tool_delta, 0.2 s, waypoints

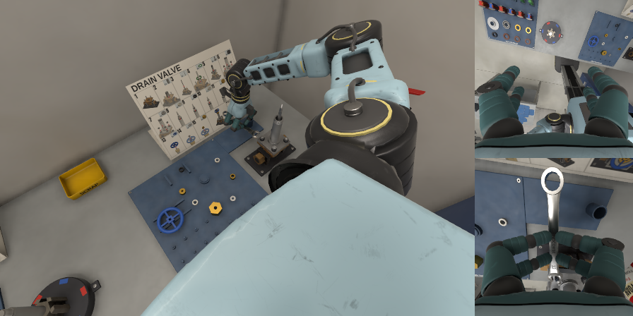R 10 629 538, 0 100 0, 68 0 73, 3, tips 19 -10 110, 19 9 108, -19 10 108, -19 -10 109. L -416 87 -50, 0 100 0, 61 0 79, 100, tips 19 58 131, 19 -58 131, -19 -58 131, -19 58 131. Base. Head -52 58. Camera 728, 0 85 53, 100 0 0

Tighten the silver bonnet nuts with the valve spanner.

R498500502500500500497t500503498i500495497m500495497r500507495 L500500500500500500499t500500500i500500500m500500500r500500500
